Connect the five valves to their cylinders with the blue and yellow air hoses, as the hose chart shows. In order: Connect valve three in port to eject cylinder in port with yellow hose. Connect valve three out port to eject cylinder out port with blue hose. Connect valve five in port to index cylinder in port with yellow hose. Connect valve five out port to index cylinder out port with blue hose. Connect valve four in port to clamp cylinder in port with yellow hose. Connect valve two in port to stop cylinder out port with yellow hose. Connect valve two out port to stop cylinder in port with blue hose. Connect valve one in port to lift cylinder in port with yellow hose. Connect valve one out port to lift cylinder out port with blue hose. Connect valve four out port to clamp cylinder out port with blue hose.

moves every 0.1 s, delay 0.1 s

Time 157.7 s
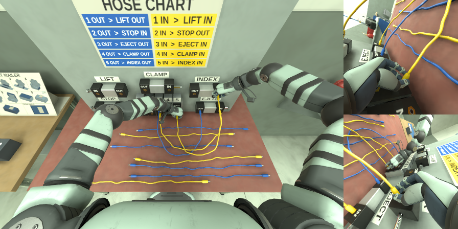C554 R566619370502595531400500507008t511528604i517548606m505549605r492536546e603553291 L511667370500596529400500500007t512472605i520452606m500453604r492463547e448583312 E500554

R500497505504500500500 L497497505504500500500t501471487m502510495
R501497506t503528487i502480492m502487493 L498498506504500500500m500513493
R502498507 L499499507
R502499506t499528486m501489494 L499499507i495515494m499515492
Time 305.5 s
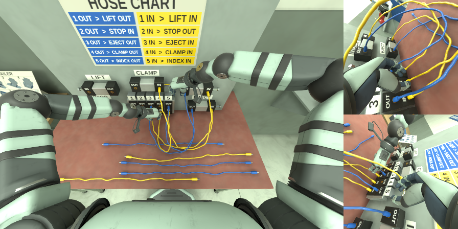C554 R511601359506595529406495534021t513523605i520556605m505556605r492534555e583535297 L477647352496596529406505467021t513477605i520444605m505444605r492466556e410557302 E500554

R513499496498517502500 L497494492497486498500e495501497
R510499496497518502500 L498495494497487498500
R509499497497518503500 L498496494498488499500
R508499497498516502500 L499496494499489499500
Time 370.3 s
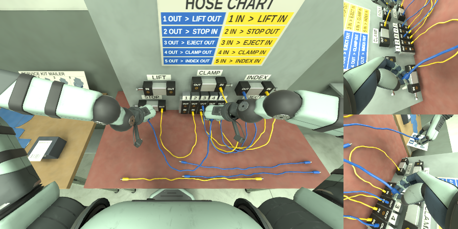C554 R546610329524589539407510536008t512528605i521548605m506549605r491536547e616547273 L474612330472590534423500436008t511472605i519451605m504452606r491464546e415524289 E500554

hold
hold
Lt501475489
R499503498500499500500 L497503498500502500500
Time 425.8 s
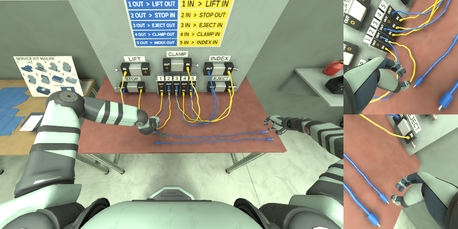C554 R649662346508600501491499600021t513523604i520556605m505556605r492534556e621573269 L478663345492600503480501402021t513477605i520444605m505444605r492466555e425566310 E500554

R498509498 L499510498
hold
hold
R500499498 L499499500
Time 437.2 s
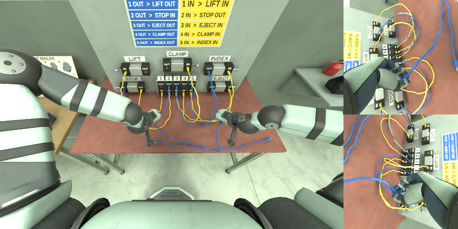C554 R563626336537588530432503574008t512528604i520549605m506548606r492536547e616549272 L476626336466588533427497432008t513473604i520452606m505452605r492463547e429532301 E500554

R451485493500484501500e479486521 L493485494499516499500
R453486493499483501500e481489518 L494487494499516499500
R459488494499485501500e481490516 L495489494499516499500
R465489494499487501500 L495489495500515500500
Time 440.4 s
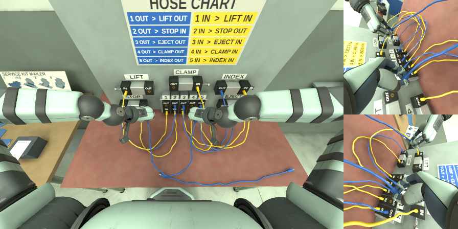C554 R531616333521589540410502544008t512528604i520549605m506548606r492536547e601538287 L473617333484589542406499467008t512473604i520452606m505452605r492463547e400536286 E500554

Rt504522491m498487493r500501500
hold
hold
R500499498
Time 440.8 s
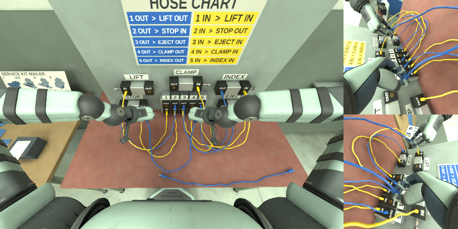C554 R531617332521589540410502544008t513528604i520549605m506548605r492536546e601538286 L473617333484590542406499467008t512473604i520452606m505452605r492463547e401536285 E500554

hold
hold
R491506502500497500500 L499498502500503500500
R481512505500493500500 L498496505500505500500
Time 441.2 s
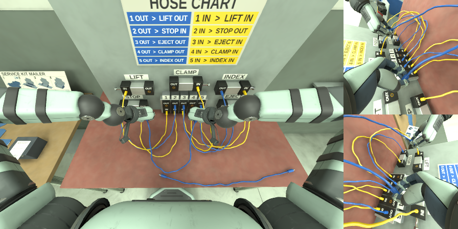C554 R530617333521589540410502543008t513527604i520549605m506548605r492537546e601538286 L473617333485590542405499468008t512473604i520452606m505452605r492463547e400536285 E500554

R472518509500491501500 L497495508500507500500
R466522512500489501500 L496494510500510499500
R462525513499487501500t502522491m499488494 L496494511500511499500
R460526513499486501500 L496493511499511500500t502484494
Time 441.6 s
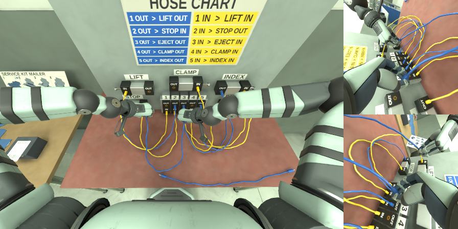C554 R517626338514590542404502529008t513527604i520549605m506548605r492537546e593543295 L472615338491590543402500480008t512473604i520452606m505452605r492463547e398538284 E500554

R461526514500486501500 L496494513499510500500t502485495
R463527515499486502500e471528520 L497496515498510499500
R468529520496488502500e471529517 L497502518495509499500t502483494m500508496
R475530525493491502500e470528514 L498507523493508500500t501484494
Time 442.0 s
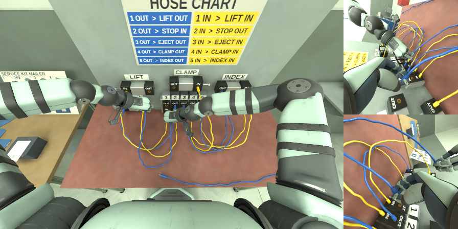C554 R500638345504591542400501508008t513527604i520549605m506548605r492537546e580553306 L471613344498591541400500496008t513473604i520452606m505452605r492463547e398539284 E500554

R486526531489495501500e471527511 L500512530490505500500
R496520533488499500500 L501516533488501500500t502481493i498509496m499509495
R501511528490500501500 L502510528490500500500t502479492i498510496m499510495
R502503521494500501500 L502502520494500500500t502478491i498511496
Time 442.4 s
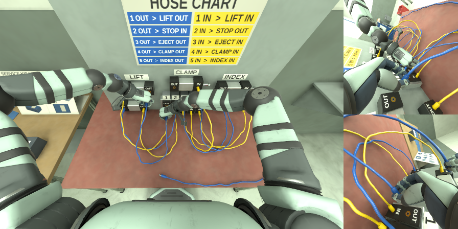C554 R494649358501596527400500501008t513527604i520549605m506548605r492537546e567564310 L470620357500596527400500502008t513473604i520452606m506452604r492463547e407542293 E500554

R502498510 L502498508i498510496
L501498500500499500500
R501498498500501500500 Lt502482494i498508497m498509496
Rt501522491i499491496 Lt501485495i498507498m498507497
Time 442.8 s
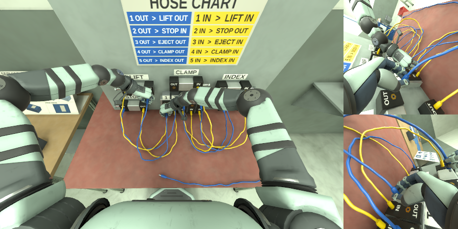C554 R494650362500597523400500501008t513527604i520549605m506548605r492537546e563567311 L471619361501597523400500501008t512473604i521453606m506452605r492463547e411543297 E500554

hold
Li498507497
Lt502485495
R501499498 L501499498
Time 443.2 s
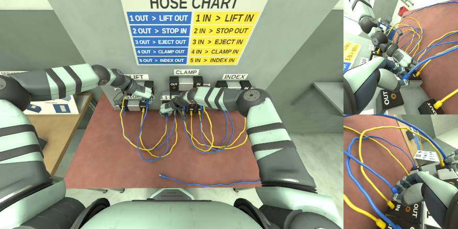C554 R494650362500597523400500502008t512528604i521548605m506548606r492537546e563567311 L471620361500597523400500501008t512473604i520452606m504452605r492463547e411543297 E500554

R502499498
hold
L501499499
hold
hold
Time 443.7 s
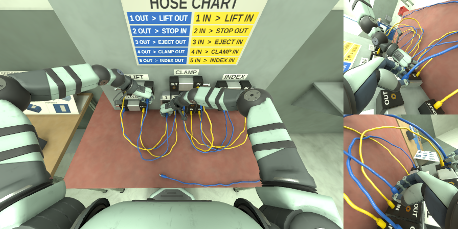C554 R495650362500597523400500502008t512528604i521548605m506548606r492537546e564567311 L471619361500597523400500501008t512473604i520452606m504452605r492463547e411543297 E500554

hold
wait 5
R500500506502499500500 L500499506498502500500
R500500514504499500500 L500499513497504500500
R500501518504499500500 L500500516497504500500
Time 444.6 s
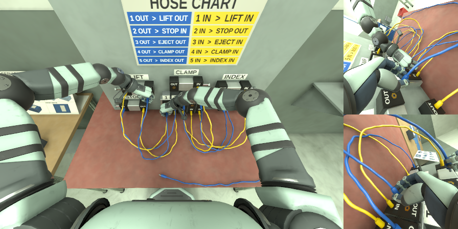C554 R495650365500597525400500501008t512528604i521548605m506548606r492537546e563567311 L471619363501598521400500503008t512473604i520452606m504452605r492463547e413543299 E500554

R501501518504499500500 L500500516497503500500t501483494i498509497m500508496
R501500515503500500500t502522491i498492497 L500499514t501480493i498510497m500509496
R501499511502500500500 L501499510t501483494i498509497m500508496
R499499506 L501499505t501485495i499508497m500507497
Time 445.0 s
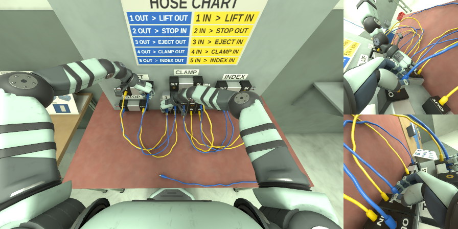C555 R495650372500596529400500500008t512528604i521549605m506548606r492537546e558570311 L470620370502598518400501507008t512473604i520452606m504452605r492463547e419546303 E500554

R499500502 L501500502
hold
L501500499
hold
hold
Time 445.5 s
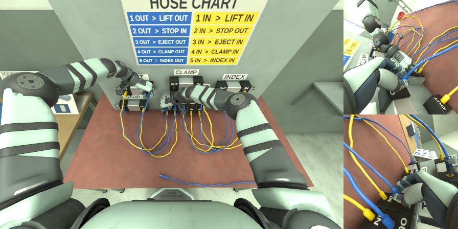C554 R494651374500595530400500500008t512528604i521549605m506548606r492537546e556571311 L470620372502598518400500507008t512473604i521453606m504452605r492463547e421547304 E500554

hold
hold
R501499499 L500498499500497500500
R501499500 L500498500500495500500
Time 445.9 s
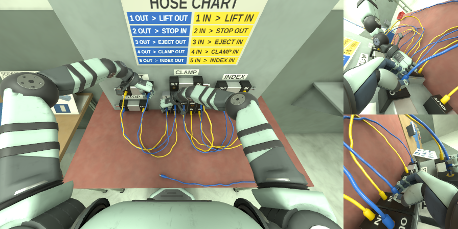C554 R494651374500595530400500500008t512528604i521549605m506548606r492537546e556571311 L471620372502598518400500507008t512473604i521453606m504452605r492463547e421547304 E500554

R500500501 L501499500500496500500
R499501501 L502501500
R500500500 L502501501
R501499501 L501499501
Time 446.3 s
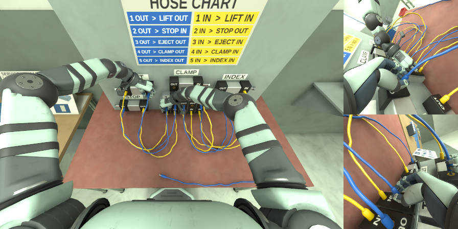C554 R494651375500595530400500500008t512528604i521549605m506548606r492537546e555572311 L471620372501598518400501502008t512473604i521453606m504452605r492463547e421547304 E500554

hold
L501499499t502483494m500508496
Lt502485495
hold
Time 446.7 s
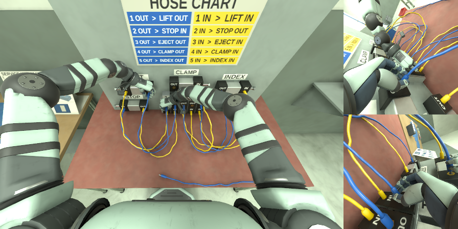C554 R494651376500595530400500500008t513528604i521549605m506548606r492537546e554572312 L471620373501598518400500502008t512473604i521453606m504452605r492463547e422548304 E500554

hold
hold
hold
R501498499504500500500 L501499499501499500500
R501496500506499500500t504527488i497489496m498485492 L501499500503498500500t503481493i497509496m500509495
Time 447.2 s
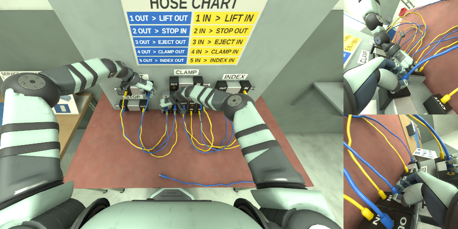C554 R494651376500595530400500500008t513528604i521549605m506548606r492537546e554572312 L471620373501598518400501502008t512473604i521453606m504452605r492463547e422548305 E500554

R502496501504499500500t504528487 L501499501503498500500t503480492m500510495
R502496503t503528487 L500499502502499500500t503478492i497510496
R502497504i497486494 L500499504503500500500t503476490i497512495m500511494
R503498505i497485494m502487493 L500499505504500501500t503474488i497514494m500513493
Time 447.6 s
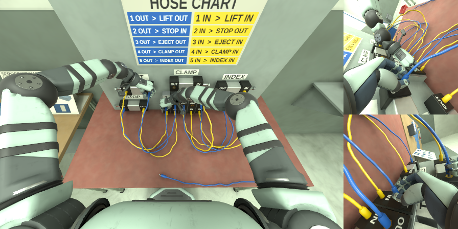C554 R494650376500594535400500499007t514529604i520550606m502547605r492537546e555571312 L471620374501598522400501500008t512472604i520452606m505452605r492463547e421548305 E500554

R503498506 L500499505504499501500t503473487i497515493m499514492
R503499507t500526488 L500499506503499500500
R503499507501501500500 L499499506503500500500
R504499507 L500500505502500500500
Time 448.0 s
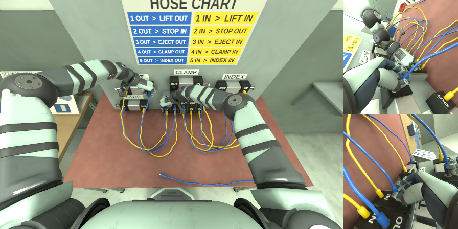C554 R493650378500594535400500498006t516530604i520551606m502546605r492537546e554572313 L471620376500597526400500500007t513472604i519452605m508452604r492463547e421548305 E500554

R504499505t497525488i497483493 L500499503500499500500
R504500504 L500499502498499500500
R503500504
hold
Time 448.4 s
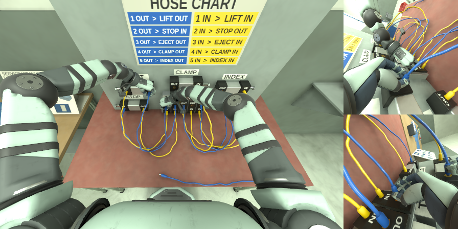C554 R494650378500594535400500498006t516530604i521551606m502546605r492537546e555572313 L471620376500597525400500500008t513472604i519452605m508452604r492463547e421548305 E500554

Rt496525488 L500499501500500500500
hold
hold
Rt495525488
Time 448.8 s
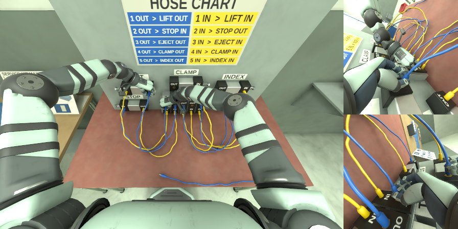C554 R493650378500594535400500499006t516530604i521551606m502546605r492537546e555572313 L471620376500597524400500500008t513472604i519452605m508452604r492463547e421548305 E500554

Li498514494m496514492
R504499504
R505499504501499500500t494525488m503487494
R505499504501498500500
R505499504501498500500
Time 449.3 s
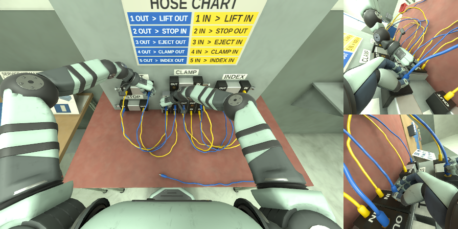C554 R494649378499593536400500497006t513530604i521549605m507548606r492537546e555571313 L471620376500597524400500500008t513472604i519452605m508452604r492463547e421548305 E500554

R504500502500497500500t496525488i496486494m497487493
R504500502500497500500
R504500503
Rt500523489i497485493m499486492
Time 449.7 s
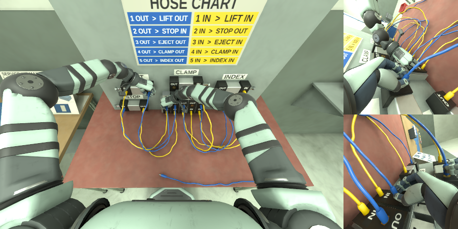C554 R495649378497594535400500493005t510531603i520549605m505548606r492537546e555572312 L471620375500597524400500500008t513472604i519452605m508452604r492463547e421548305 E500554

R504501503t502517492
Rt509517492i499490496 Li498513495m496515491
Rt507506498i500496498m499491495r500499501
Rt506501500i500499500m500494497
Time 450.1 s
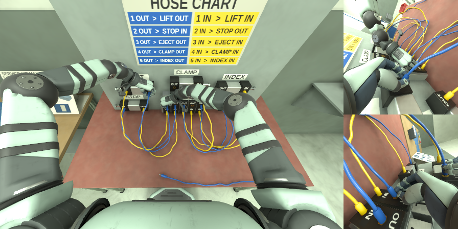C554 R495648378497593536400500493000t509541599i519543603m505546605r492537547e555571312 L471620375500597524400500500008t513472604i520452606m507452604r492463547e421548305 E500554

Rt504496502i500501501m500496498r500499502 L501499502
Rt504493503i501502501m500497499r500499503 Lm498515492
R505504500499500499500t504494503i501500500m500496498r500499503
Rm500495498r500499503
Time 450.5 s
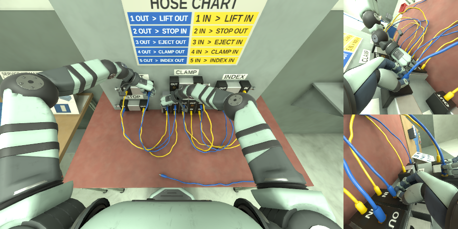C554 R495648379497593536400500493000t510541599i520545604m505547605r492535550e555571312 L471620375500597524400500500007t513472604i520452606m508452604r492463547e421548305 E500554

Lm496516491
hold
Rr500500501
Lm500514493
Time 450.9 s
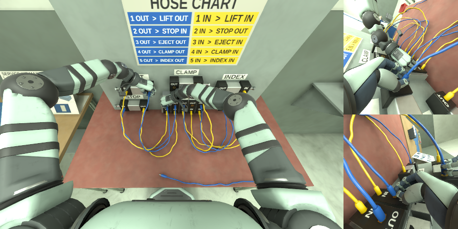C554 R495648379497593536400500493000t511541600i520545604m506547606r492534552e555571312 L471620375500597524400500500007t513472604i520452606m504452605r492463547e421548305 E500554

hold
Lm501512493
hold
R504504499i499500500m499496498
R502502498t502491504i500503501m500500499r500500501
R500500497t502486504i500507501m500505499r500500502 Lt502474488
R500500496t502484504i501509501m500508500r500500503
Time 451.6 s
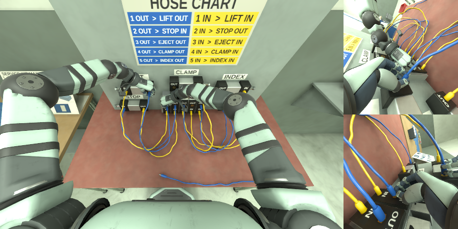C554 R495648379497593536400500493000t511540600i520546604m505547605r492534552e555571312 L471620375500597524400500500007t513472604i520452606m502452604r492463547e421548305 E500554

Rt501488502
R500499497t500494501i500504500
hold
Rm500501500
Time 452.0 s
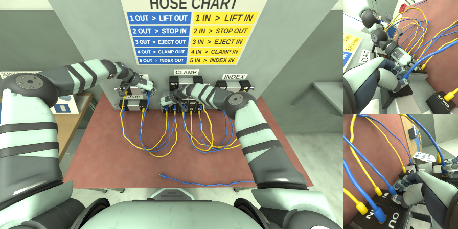C554 R494648377498594535400500493018t513524604i520555605m505554605r492534555e555570312 L471620375500597524400500500007t513472604i520452606m502452604r492463547e421548305 E500554

R501500498 Lt500474488m502512494
hold
hold
L499499500t500482493i499509496m501509496
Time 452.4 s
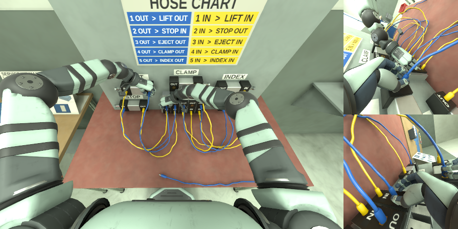C554 R494648377498594535400500493020t513523604i520555605m505555605r492534555e555570312 L471620375500597524400500500007t513472604i520452606m504452604r492463547e421548305 E500554

L500499498t500496499i500502499m500502499
R501501498500501500500 L500499498503500500500t500501500i500499500m499500500
R501502496500503500500 L500500497504501500500m499500500
R500503494501505500500 L500500496506501501500t500500499i499499500m499500499
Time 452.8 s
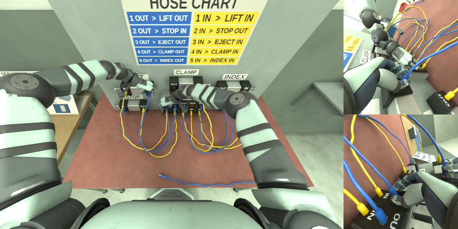C554 R494649376498594535400500494020t513523604i520555605m505555605r492534555e556570311 L471620374500596527400500500011t513474604i520450606m504451605r492463547e419547303 E500554

R500504493500505501500 L500501495507501501500t500500499i499499500m499499500e491504497
R500503495500504501500 L500500496506500500500t500503500i499496500m499497500e492505498
R500502497 L500500497503500500500t500504501i500494500m500494500r500501503
R501500497500501500500 Lt500503501i500496500m502495500r500502505
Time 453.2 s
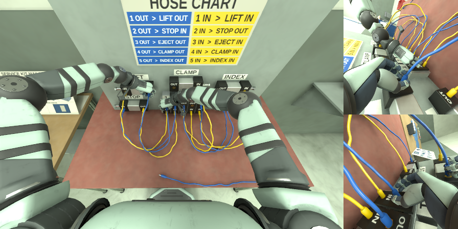C554 R494650375500593535400500501020t512523604i520555605m505555605r492534555e558570312 L471621374500594535400500501017t513476604i519447606m503447605r492464547e415547301 E500554

Re500504500 Lt500501500m502498500r500502505
Lt500499500r500501505
L501499499501500500500r500501504
Lm501500500
